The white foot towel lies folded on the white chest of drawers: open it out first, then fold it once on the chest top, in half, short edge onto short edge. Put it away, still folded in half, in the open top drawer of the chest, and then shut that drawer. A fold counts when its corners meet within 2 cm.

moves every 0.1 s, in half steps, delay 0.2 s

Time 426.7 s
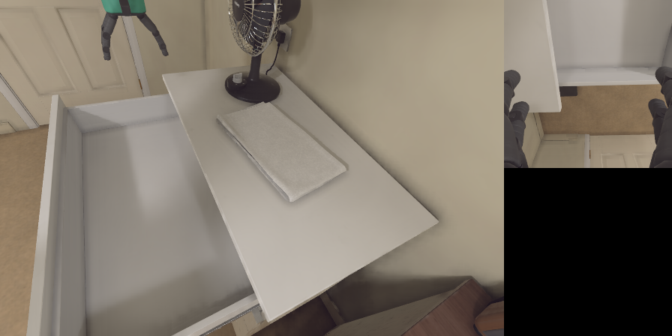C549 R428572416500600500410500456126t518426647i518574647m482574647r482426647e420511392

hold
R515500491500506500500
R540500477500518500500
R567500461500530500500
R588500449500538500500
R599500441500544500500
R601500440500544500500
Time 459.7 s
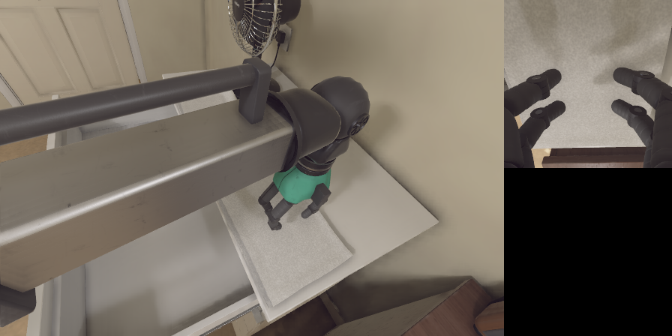C549 R530599310500600500590500543050t519467647i518533647m482533646r482467646e510538296

hold
hold
hold
R500502500
R500504500
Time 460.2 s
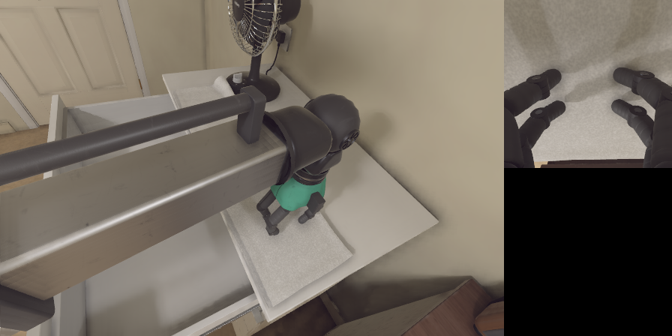C549 R530602310500600500590500543050t519467647i518533647m482533646r482467646e510540296

R500506500
R500506500
R500506500
R500508502
R500510502
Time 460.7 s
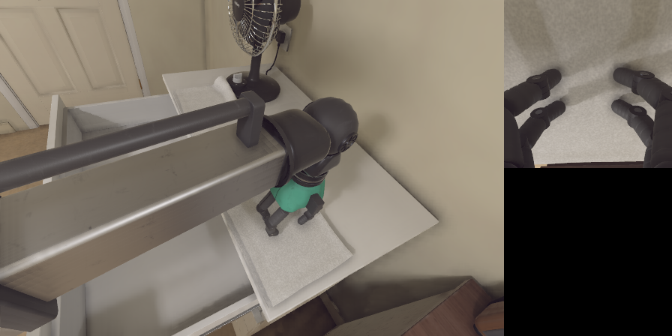C549 R530603310500600500590500543050t519467647i518533647m482533646r482467646e510542296

R500510500
R500498500e500496500
Rr500499501
Rm500500501
Ri500501500
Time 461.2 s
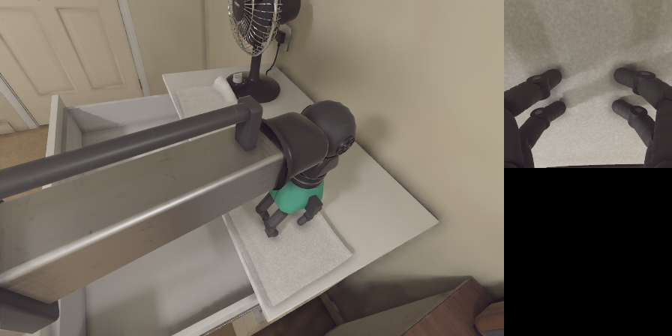C549 R530604310500600500590500543050t519467647i518532646m482533646r482467646e510542296

hold
R502500494
R509500483
R517500467
R522500452
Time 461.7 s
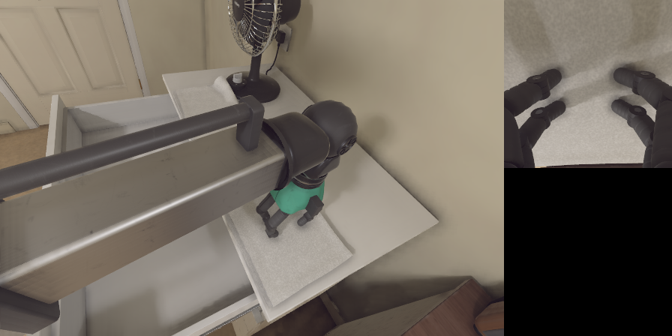C549 R531604308500600500590500543050t519467647i518533646m482533647r482467647e510543294

R524500444r500499501
R527500442
R524500448i500501501
R519500459m500501500
R512500473t499500500
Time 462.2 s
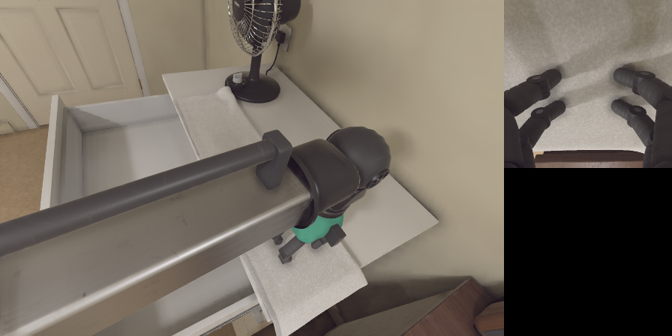C549 R537604295500600500590500543050t519467647i518533646m482533647r482467647e516543282

Rr500498500
R502500496
Ri500501500m500501500
Rt500499500
hold
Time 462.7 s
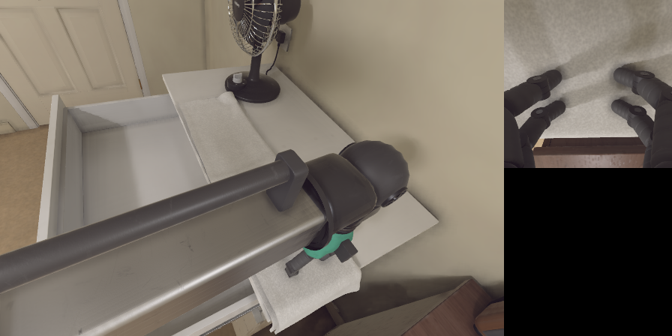C549 R539604292500600500590500543050t518467647i518533647m482533647r482467647e517543279

R502494498
R502482498e500480498
R500468498t501500500r500499500e500468500
R500464498e500466500
R500474500i500499500r500501500e500474500
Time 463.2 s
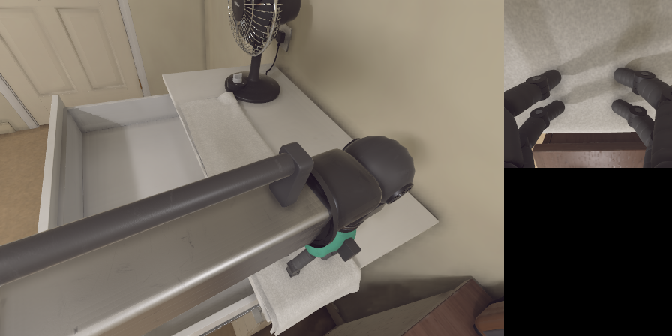C549 R539600291500600500590500543051t518467647i518533647m482533647r482466647e517539279

hold
hold
hold
hold
R464500477
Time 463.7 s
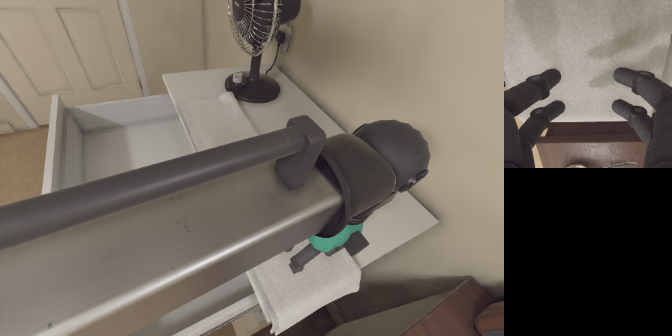C549 R539597291500600500590500543050t519467647i518533647m482533647r482467647e517535279

R427500454
R412498443
R422500450
R454502470
R485500491
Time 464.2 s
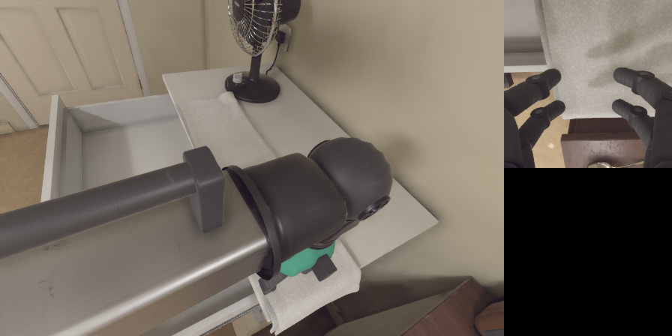C549 R522597281500600500590500543050t519467647i518533647m482533647r482467647e500535269

hold
hold
R502502500
R502510500e502510500
R500524500e500524500
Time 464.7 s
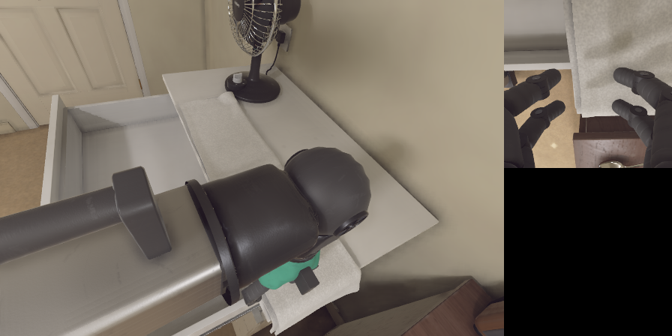C549 R520597279500600500590500543050t519467647i518533647m482533647r482467647e498536267

R500532500e500532500
R500530500e500530500
R500516500e500516500
hold
Rm500499500
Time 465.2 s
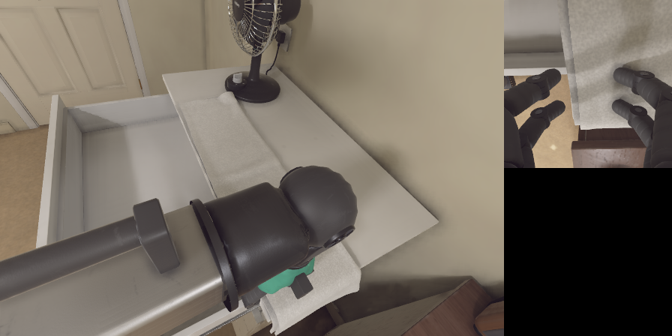C549 R520604279500600500590500543050t519467647i518533647m482533647r482467647e498542267

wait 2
Rt500505500i500495500m500495500r500506500
hold
Rt500505500i500494500m500495500r500506500
Rt500505500i500494500m500495500r500506500
Rt500505500i500494500m500495500r500506500
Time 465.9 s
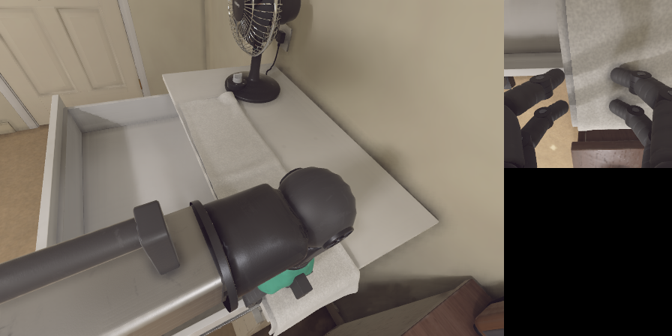C549 R520603279500600500590500543041t519471647i518529647m482529647r482472647e498542267

Rt500505500i500494500m500495500r500506500
Rt500505500i500494500m500495500r500506500
Rt500505500i500494500m500495500r500506500
Rt500505500i500494500m500495500r500506500
Rt500505500i500494499m500495500r500506499
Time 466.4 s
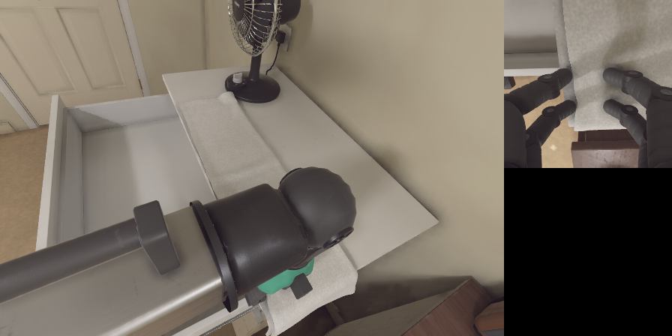C549 R520603279500600500590500543026t519479647i518521647m482523647r482481647e498542267

Rt500505500i500493499m500495500r500506499
Rt500505500m500495500r500506500
Rt500505500i500494500m500495500r500505500
Rt500505500i500495500m500494500r500505500
Rt500505500i500495500m500494500r500506500
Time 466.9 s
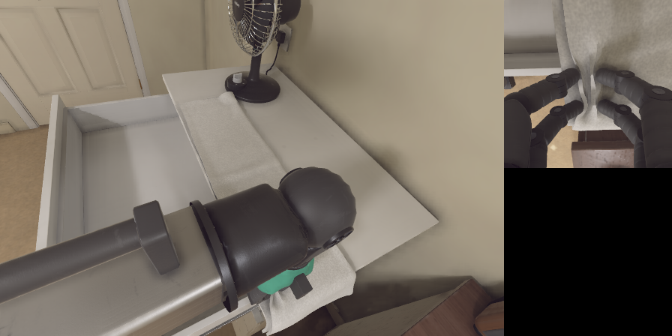C549 R520603279500600500590500543011t519487647i518514647m482516647r482489647e498542267

Rt500505500i500494500m500494500
Rt500506500i500494500m500494500r500506500
Rt500506499i500493499m500493499r500507499
Rt499507499i500492499m500492499r500508499
Rt499503498i500497498m500494498r500505498
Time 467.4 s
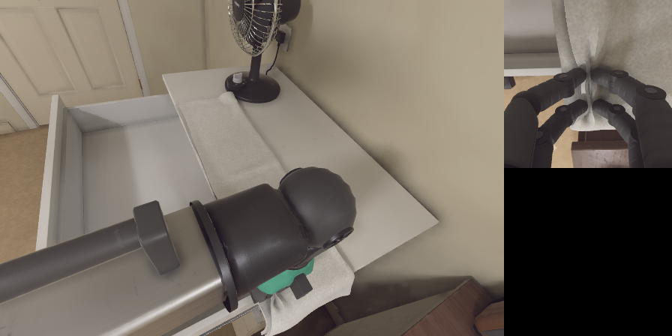C549 R520603279500600500590500543002t519492648i518510648m482511648r482492649e498542267

Rt500507497i500490496m500491496r500510495
Rt500511495i500484493m500485493r500516492
Rt500513495i500481492m500482492r500520491
Rm500482492r500519491
hold
R500498500t500512494
R500486500e500486500
R500470500e500470500
R500458500e502460500
R500458500e502458500
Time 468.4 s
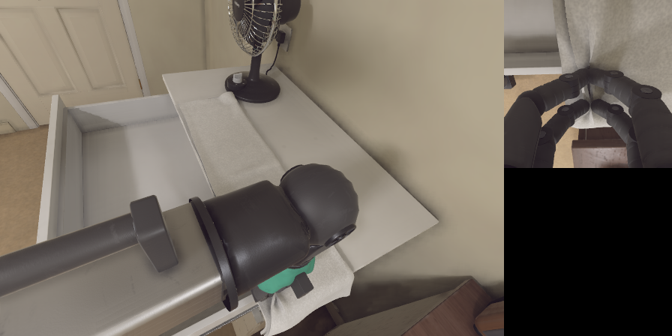C549 R520600279500600500590500543000t519497646i518506647m482510648r482494648e498539267

R500468500e502468500
R500484500e502486500
hold
R500502500
hold
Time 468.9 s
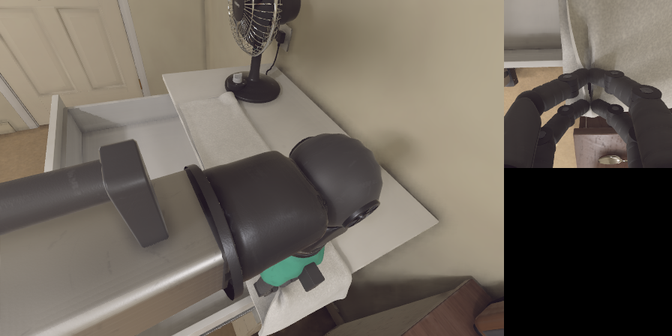C549 R520593279500600500590500543000t519496646i518507647m482510648r482494648e498532267

hold
hold
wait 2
R521500510
R544500522
R568502531
